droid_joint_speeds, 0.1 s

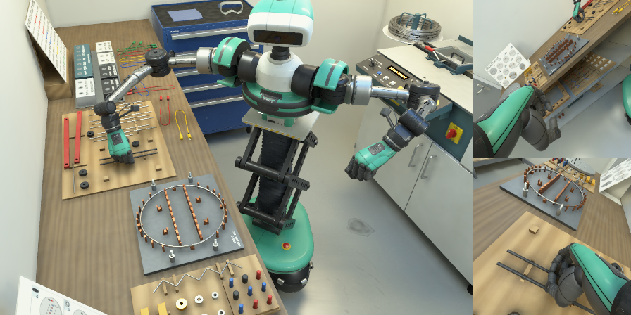R joints 81 73 -81 80 112 -71 -42, 482 -399 15, -29 -1 -96, 65 73 -21, 0, tips 18 37 106, 20 53 108, 6 44 68, -9 40 60, -21 40 54. L joints 89 107 -67 111 122 -75 -42, 371 420 195, 1 0 -100, -68 73 -1, 5, tips 18 -32 106, 18 -61 108, 6 -44 74, -10 -41 66, -22 -39 59. Torso joints 250. Base. Camera 1314 505 965, -69 -37 -63, -48 88 1

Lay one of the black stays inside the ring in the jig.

[0.10, 0.08, 0.11, 0.10, 0.01, -0.09, 0.16, 1.00, 0.000, 0.000, 0.000, 0.000, 0.000, 0.000, 0.000, 0.000, 0.000, 0.000, 0.000, 0.000, 0.000, 0.000, 0.000, 0.00, 0.00, 0.00, -0.01, 0.00, 0.00, -0.01, 0.94, 0.000, 0.000, 0.000, 0.000, 0.000, 0.000, 0.000, 0.000, 0.000, 0.000, 0.000, 0.000, 0.000, 0.000, 0.000, 0.000, 0.000, 0.000, 0.00]
